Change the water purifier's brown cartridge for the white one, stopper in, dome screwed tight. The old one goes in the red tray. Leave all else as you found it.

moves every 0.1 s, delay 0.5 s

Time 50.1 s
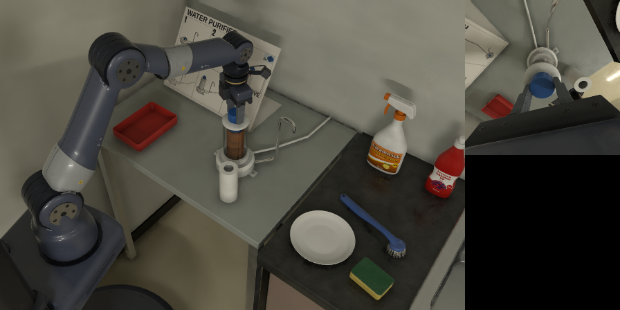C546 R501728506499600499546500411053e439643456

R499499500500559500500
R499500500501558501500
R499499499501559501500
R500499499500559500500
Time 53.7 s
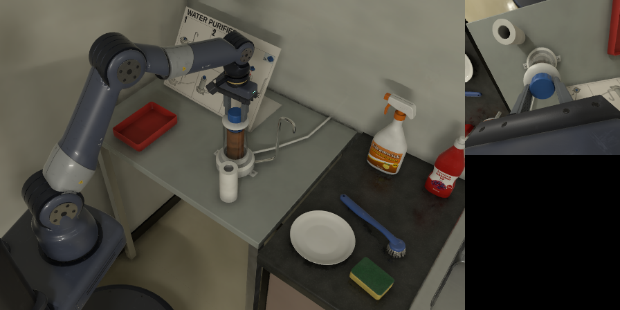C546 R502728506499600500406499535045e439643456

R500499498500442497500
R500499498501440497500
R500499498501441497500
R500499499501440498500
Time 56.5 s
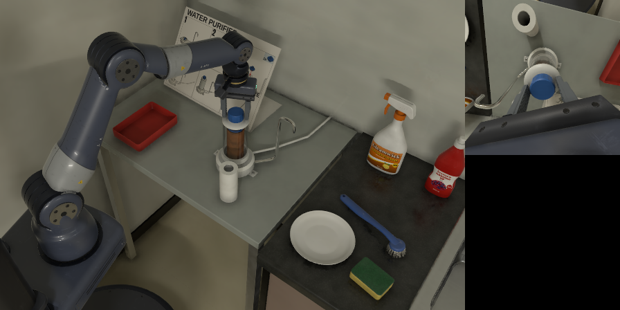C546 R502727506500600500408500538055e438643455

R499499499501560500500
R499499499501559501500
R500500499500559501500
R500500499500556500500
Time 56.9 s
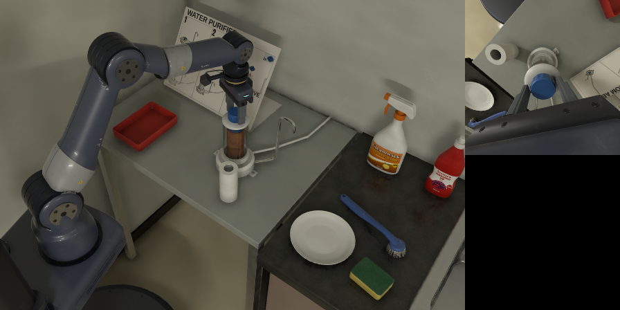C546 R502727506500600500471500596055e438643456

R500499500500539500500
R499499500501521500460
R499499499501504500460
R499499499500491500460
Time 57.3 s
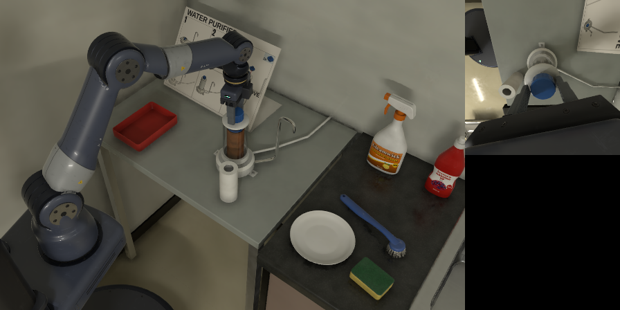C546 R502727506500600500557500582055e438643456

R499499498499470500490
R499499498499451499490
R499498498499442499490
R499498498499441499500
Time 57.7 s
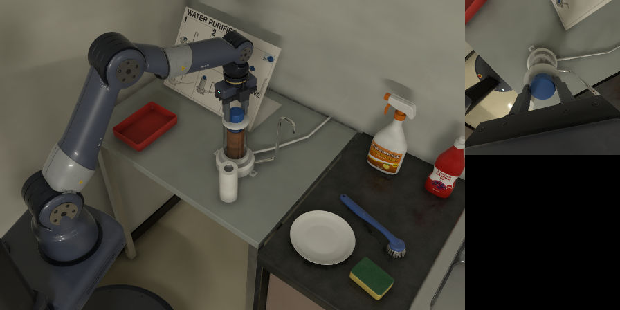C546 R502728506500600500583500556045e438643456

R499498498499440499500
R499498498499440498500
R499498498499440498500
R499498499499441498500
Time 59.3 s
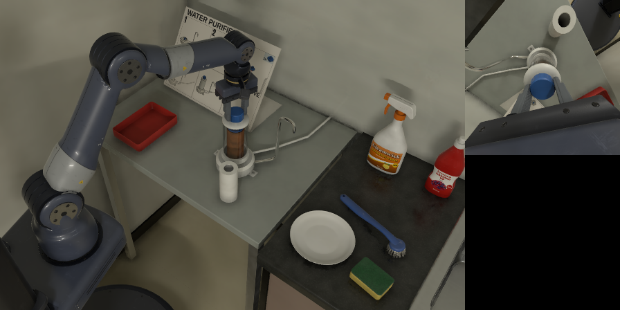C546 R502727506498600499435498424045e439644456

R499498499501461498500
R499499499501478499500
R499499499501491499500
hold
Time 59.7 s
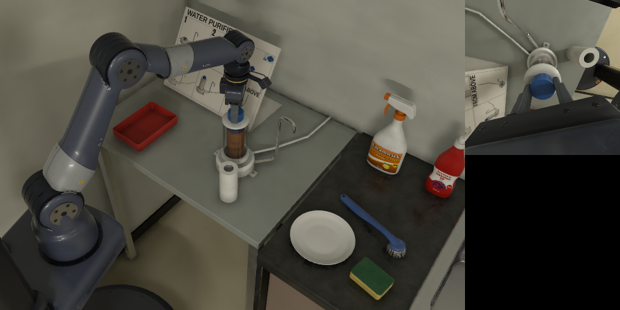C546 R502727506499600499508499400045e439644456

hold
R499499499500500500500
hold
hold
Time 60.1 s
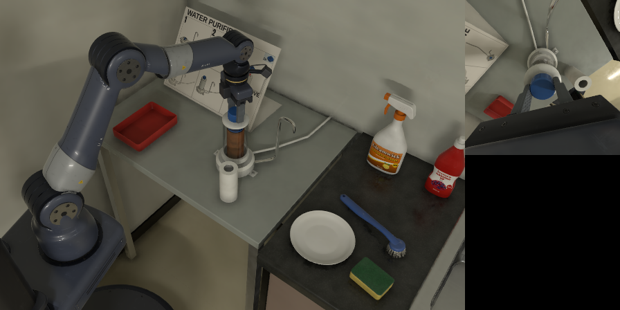C546 R502727506500600499546499411045e438643456

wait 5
R499499499500501500514
R499499499501504500510
R499499499501510500500
R500499499501529500500
R500499499501549500500
R500499499500557500500
R499499499500559500500
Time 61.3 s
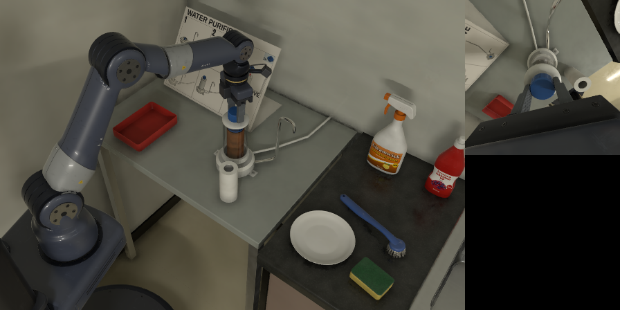C546 R501727506499600499544500410055e438643456

R499500500500559500500
R499499499501559501500
R500500499501560501500
R500499499501560500500
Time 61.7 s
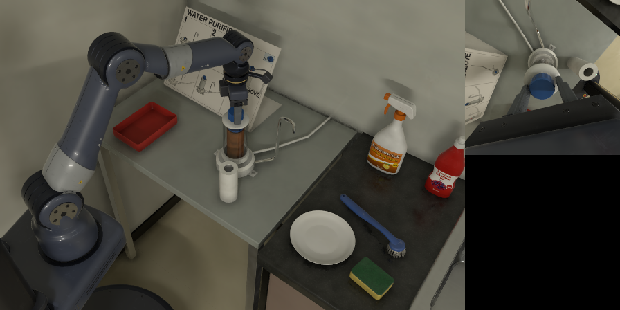C546 R502727506500600500494500400055e438643455

R499500500500560500500
R499499499500560501500
R500500499501560501500
R500499499501560500500
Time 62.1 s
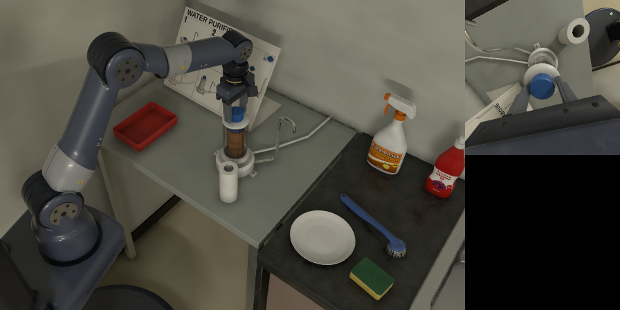C546 R501727506500600500419500442055e438643455

R499499499501558501500
R499499500501559501500
R500500499500559501500
R499500499500560500500
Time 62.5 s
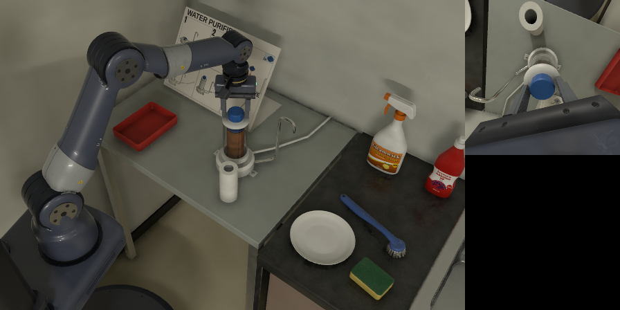C546 R502727506500600500404500528055e438643455

R499499499501560500500
R499499500501560500500
R500499499501560501500
R500499500501555501500
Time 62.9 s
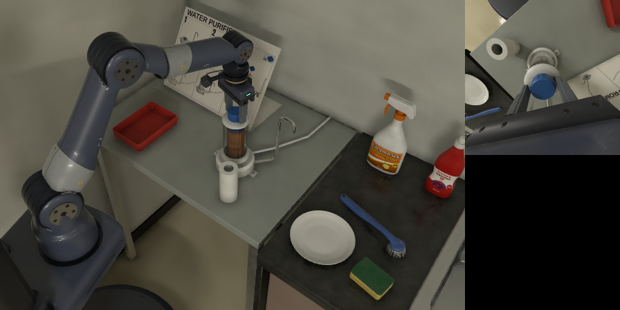C546 R502727506500600500461500592055e438643456

R500499499500540500500
R499500499500521500460
R499499499500505500460
R500499499500491500460
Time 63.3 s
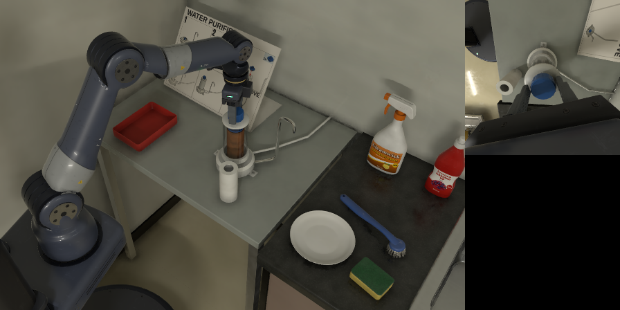C546 R501727506500600500557500582055e438643455

R499498499500470500460
R499498499500451500490
R499498499500443499490
R499498499499439499490
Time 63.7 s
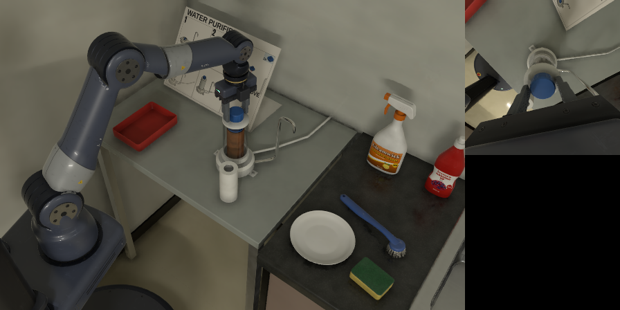C546 R501727506500600500584500555048e438643456

R499498499499440499500
R499498499499441499500
R499497498499440499500
R499497498499440499500
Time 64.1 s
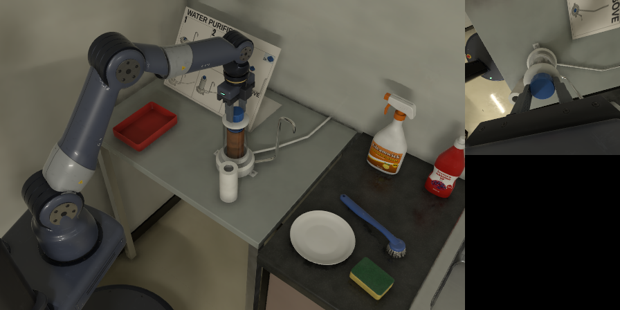C546 R502727506500600500534500594045e438643455

R499497498499442498500
R499497498500440498500
R499497498500440498500
R499497498499440498500
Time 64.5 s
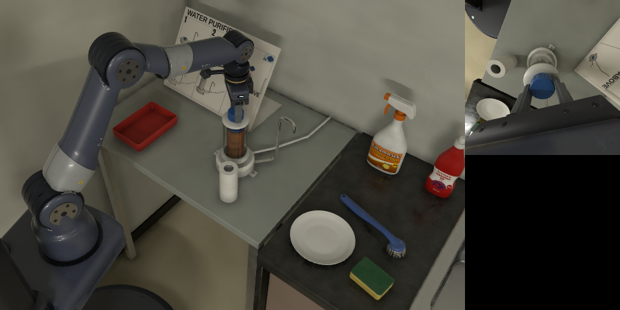C546 R502727506499600500447499585045e438643456

R499496498499440497500
R499496498500440497500
R500496498500441497500
R500496498500441497500
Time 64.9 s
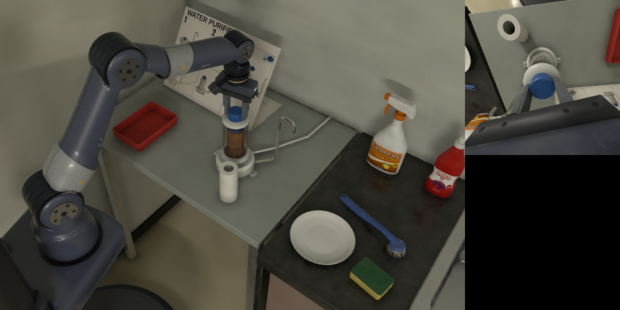C546 R502727506498600501403498525045e439643456

R500496498501441497500
R500496498501440498500
R500496499501442498500
R500498500500444499500
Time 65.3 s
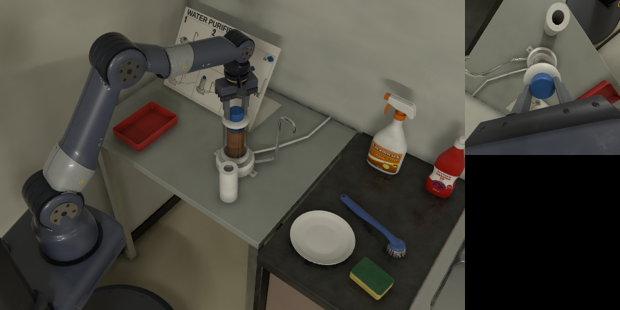C546 R501726506498600499428498431045e439643456

R500499500500460499500
R500499499500479499500
R500498499500492500500
hold
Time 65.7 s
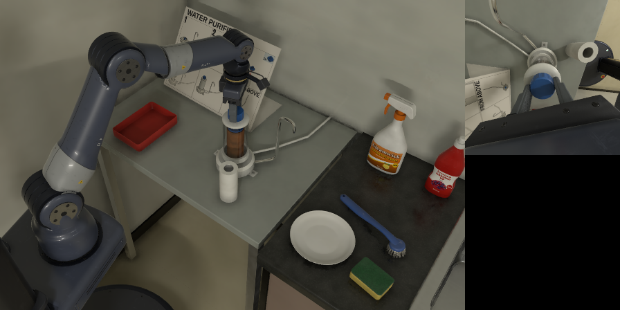C546 R501726506499600500497500400045e438643455

hold
R499499499501500499500
hold
hold
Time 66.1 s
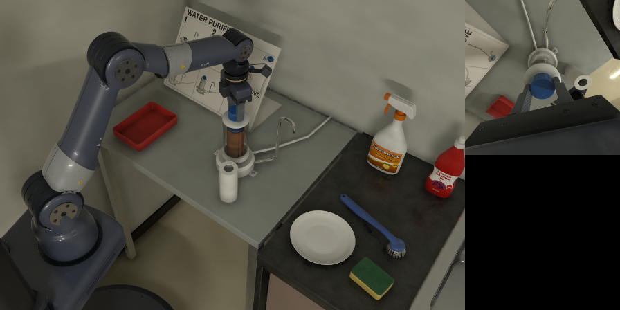C546 R502726506500600500546500411045e438643455

R500491500
R500482500
R499468499
R499457499
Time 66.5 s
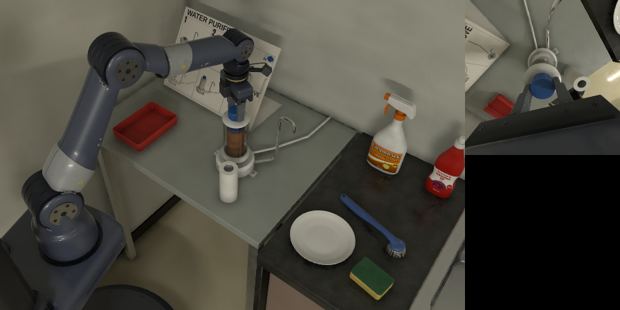C546 R501726506500600500546500411045e438643455

R499450499
R500448498
R504450493500502500500
R511456485500505500500
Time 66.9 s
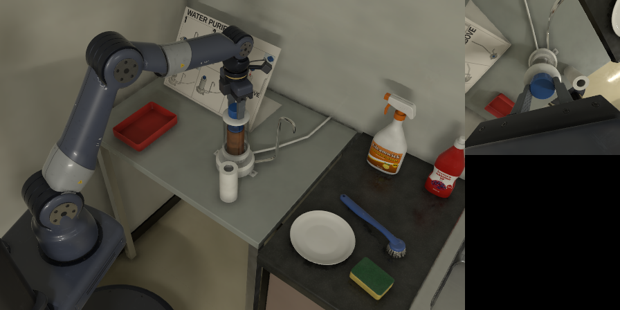C546 R502718506500600500546500411045e437641454

R521471474500509500500
R530487464500513500500
R534496459500515500500
R534501460500514500500
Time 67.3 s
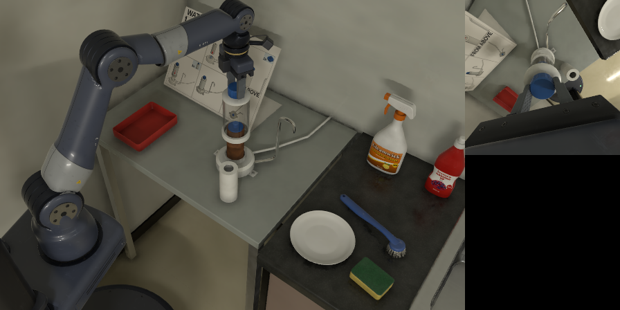C546 R502699505500600500546500411045e435640453

R532511462500513500500
R528522466500512500500
R519535477499509500500
R509545488499505499500
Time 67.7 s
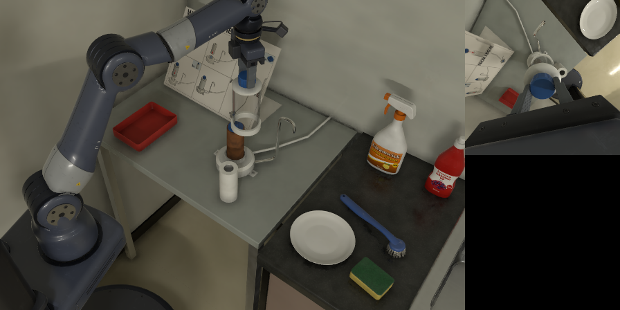C546 R512689494500600500531500405045e442643449

R503550495
R500550498
R499551500
R499550500
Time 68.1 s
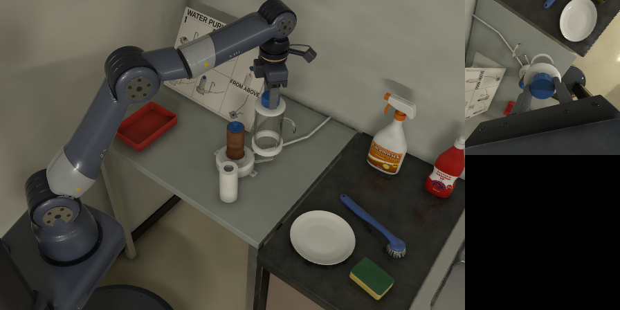C546 R526696479500600501513501401045e449646444

R499543500
R499533500
R499521500
R499511500
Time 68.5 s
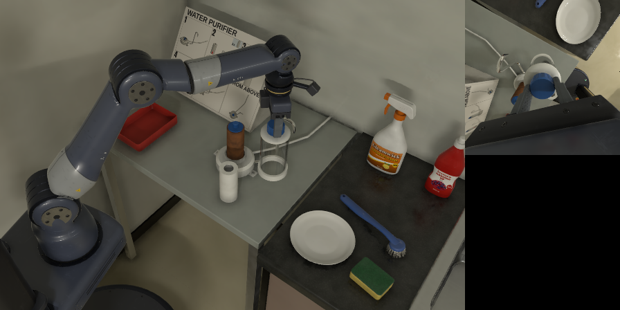C546 R528718477500600500510500401045e451647444

hold
hold
R499500499500500501535
hold
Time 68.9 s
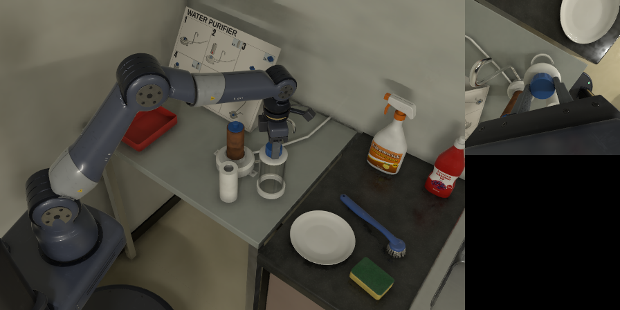C546 R528736477500600500510500401045e454650446

R499499499
R499497500
R499495500
R498492500501500499500
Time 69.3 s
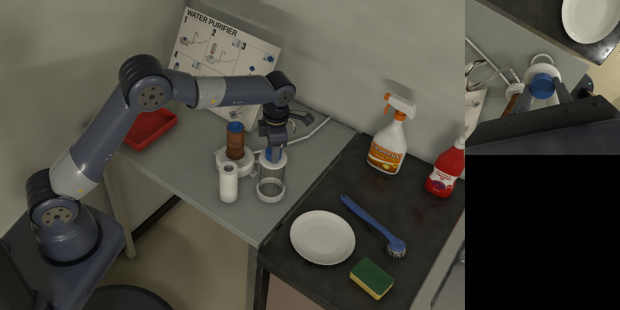C546 R528737477500600500510500401046e454651446

R494481504501498497500
R488473510502495494500
R476478524504490487500
R464490536505486481500
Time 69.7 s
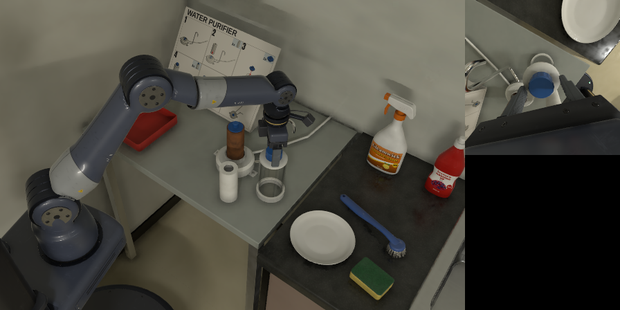C546 R528737477499600500510500401078e454650446

R457497542506484478500
R458503542507484477500
R465516539506485479500
R474529535505487483500
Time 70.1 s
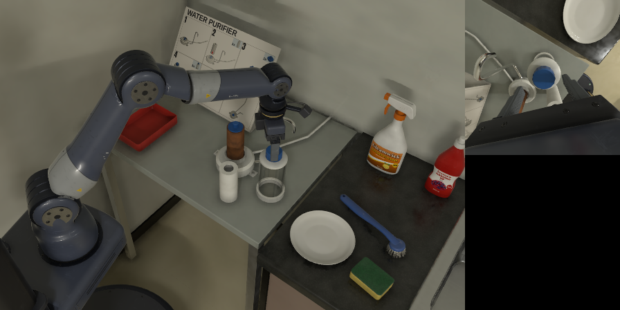C546 R524729480506600503515502401080e444643445

R489538524504492490500
R501541512502497496490
R506535505
R505523502501500500460
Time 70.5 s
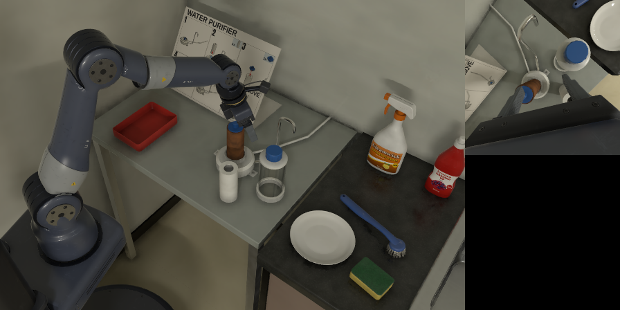C546 R505731499539590518541501409080e426633445

R502510500501500500460
R500503499500500500460
R500499499500500500460
R500499499500500500490
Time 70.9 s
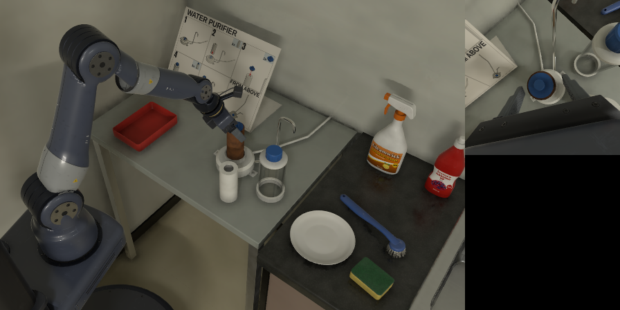C546 R503747507545586524548499412070e431638452

R500499499500500500490
R499499500500500500490
hold
hold
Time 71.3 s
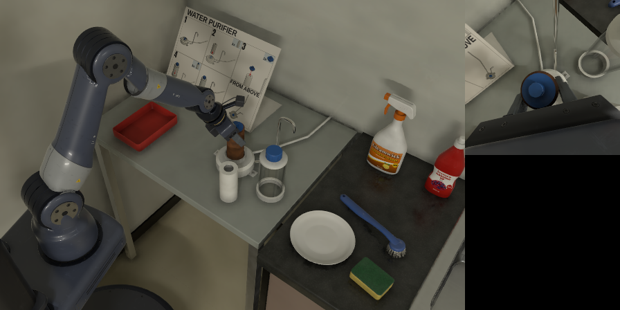C546 R503750507545586525548500412053e432639454

R500499499
hold
hold
hold
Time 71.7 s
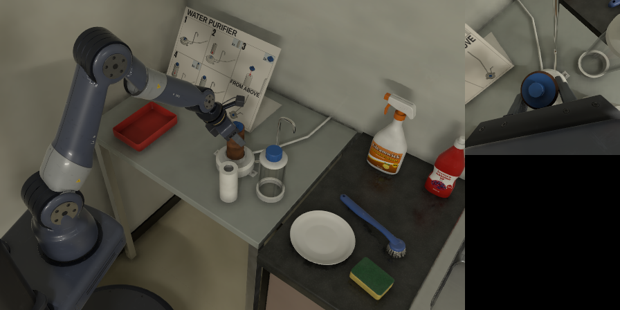C546 R503750507545586525548500412053e432639454

R500491499
R499481500
R495467502500499500500
R488459505500498500500
R473467513500494500500
R458484521500490500500
R451496525500488500500
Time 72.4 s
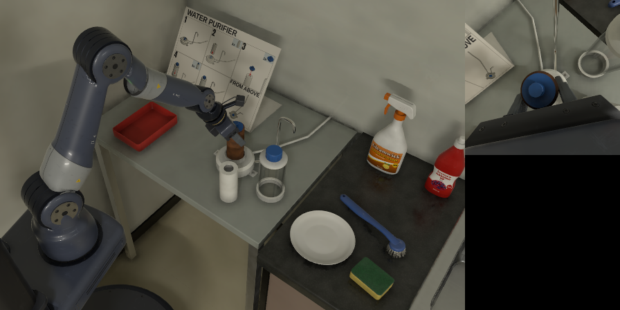C546 R504748507545586525548500412053e431637452

R449500526500487500500
R448502526500487501500
R449502526500487501500
R448502527501487501500
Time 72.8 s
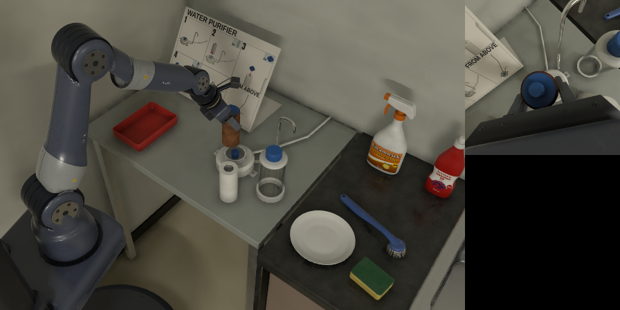C546 R495734511544586527554500416053e421632447

R449502526501487500500
R448502526500487500500
R448502526500487501500
R449502526500488501500
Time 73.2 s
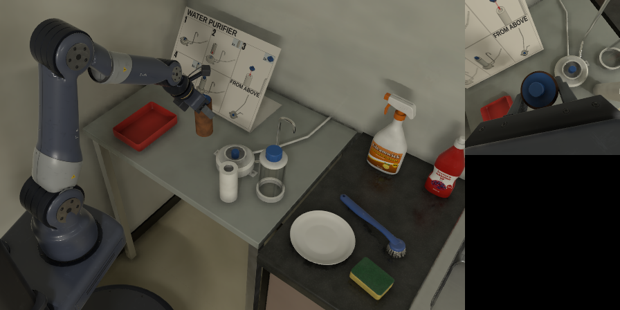C546 R473734522538586535568499427053e413630448

R449502525501488500500
R448505525501487500500
R452511523500488501500
R462525519500490501500
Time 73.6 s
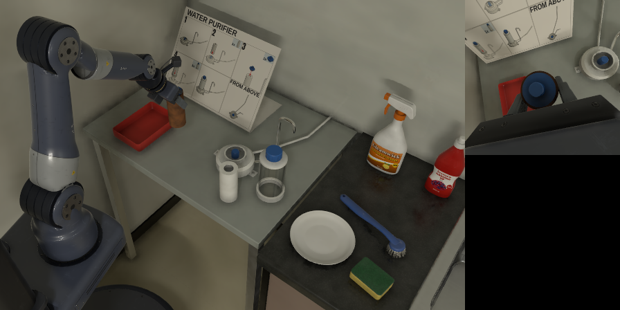C546 R448735534529586542583499443053e407630450

R474538513500493501500
R487542507
R496535501
R500524498
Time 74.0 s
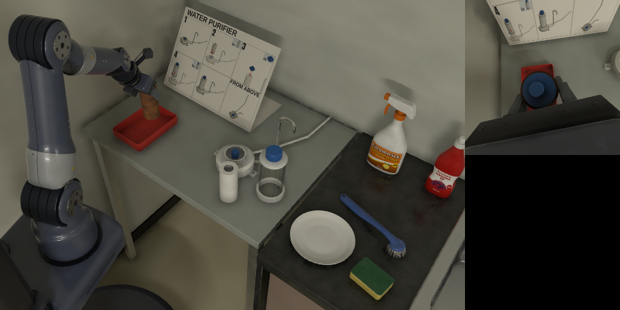C546 R426738545521586547591499459053e401631455

R500514498
R501505499
hold
hold
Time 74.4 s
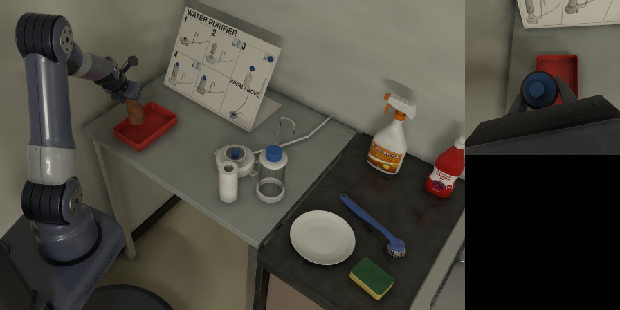C546 R419754549518586548594500465053e401637468

R501499499500500500527
hold
R500498499
R500496498
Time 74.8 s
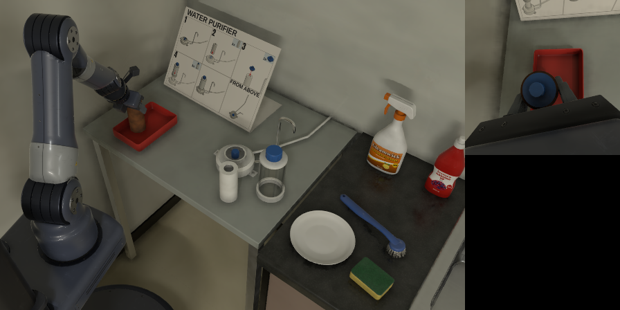C546 R419758548518586548594500465053e401639470

R499488496
R499478493
R502464486500502500500
R509455477500504500500
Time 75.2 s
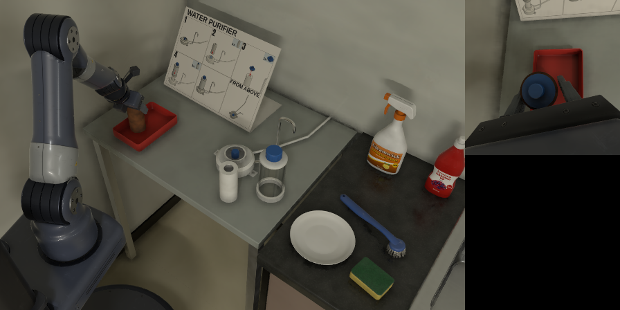C546 R419758548518586548594500465071e401639470

R523465466500509500500
R538480458499513501500
R546494456498515502500
R549499454499517501500
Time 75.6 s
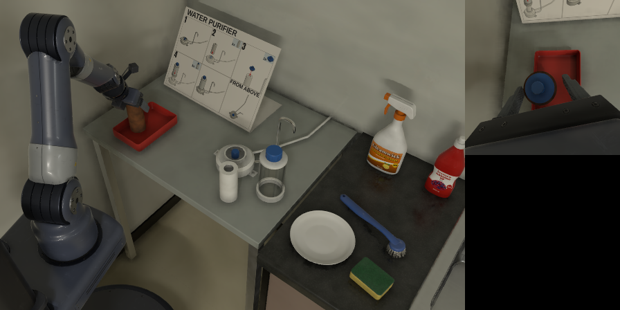C546 R419751546518586548594500465080e400634462

R549501453499517501500
R549501454498517501500
R549501454498517501500
R549501453499517500500
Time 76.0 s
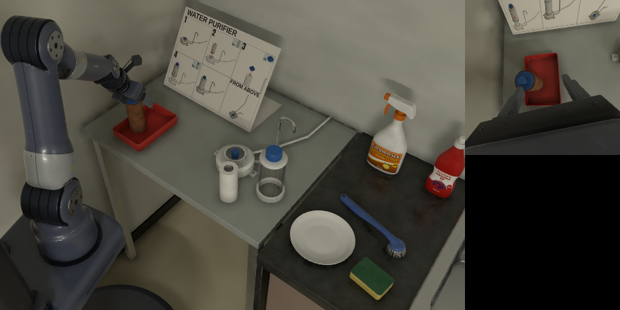C546 R431738532524586544587501451080e402628446

R548501454499516500500
R549501453498517501500
R549501453498517501500
R549501453498517500500
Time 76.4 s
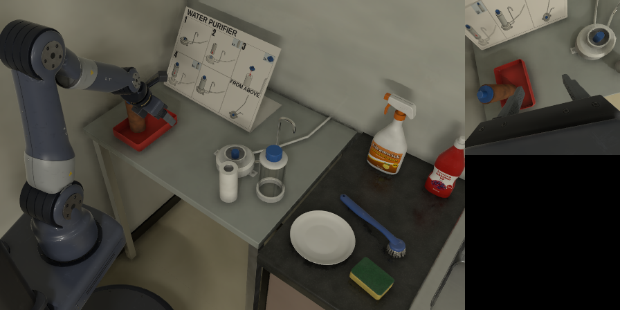C546 R454738510533588534570502429080e405626438

R547502455498516500500
R544502457498515501500
R532505468499511501500
R521506480499508500500
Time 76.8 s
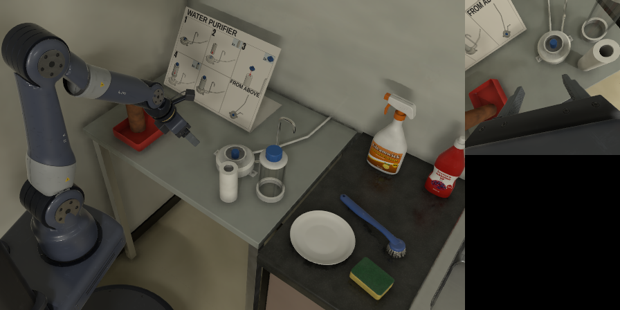C546 R472739493538589526554502416080e409626435

R510505491
R504501497
hold
hold
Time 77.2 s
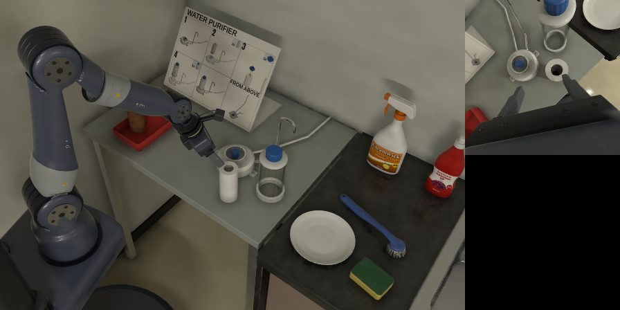C546 R491739475541590515534501406080e417628434

hold
hold
hold
R500500501
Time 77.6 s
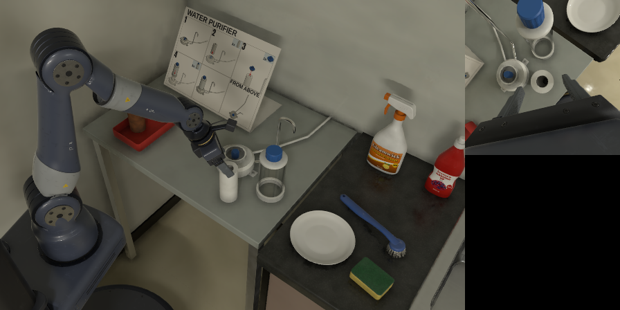C546 R495741472542590513529500404080e419628434

hold
R500500500
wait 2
R501509500
R502519502500500500490
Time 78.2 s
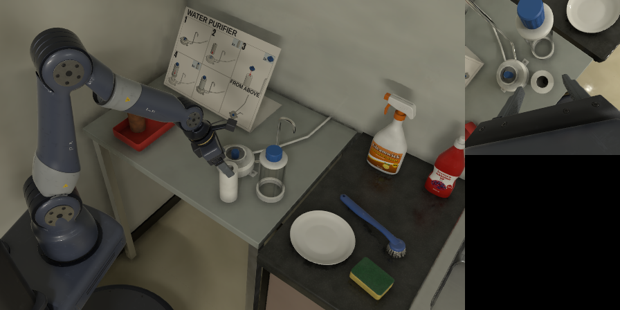C546 R495741472542590513529500404080e419628435

R505531503
R507538503500499499500
R506533502
R504521502
R502509501
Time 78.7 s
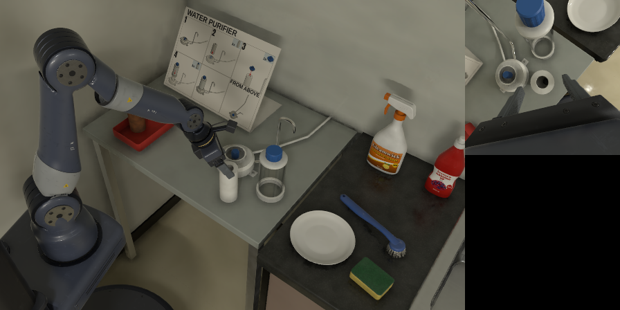C546 R496747472542590513529500404071e422630436

R500503500
hold
R500499499500500500460
R500499500500500500460
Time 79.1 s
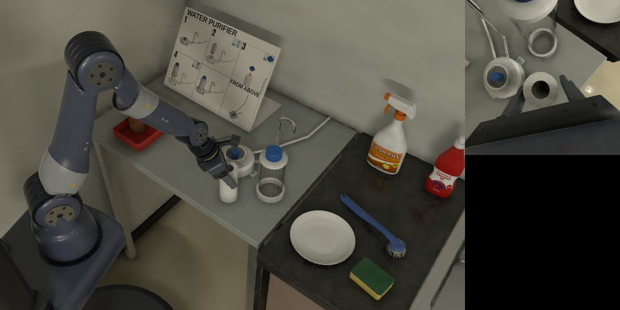C546 R498759473542590513530500405070e433635443

R500499500500500500460
R499500500500500500460
R500500499500500500490
R500500499500500500490
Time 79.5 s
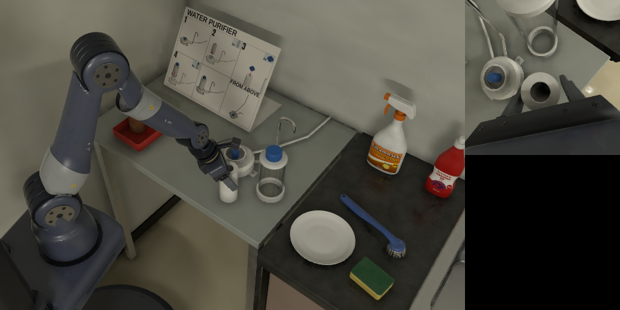C546 R498759473542590513530500405065e433636443

R500500500500500500490
hold
hold
hold
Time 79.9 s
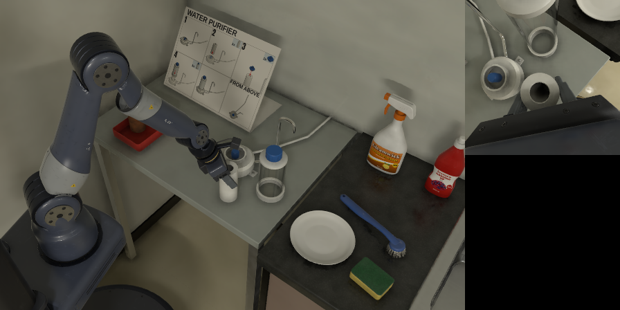C546 R498759474542590513530500405052e433636443

hold
R499492499
R499482500
R500468502
R501459507500499500500
R503460519500497500500
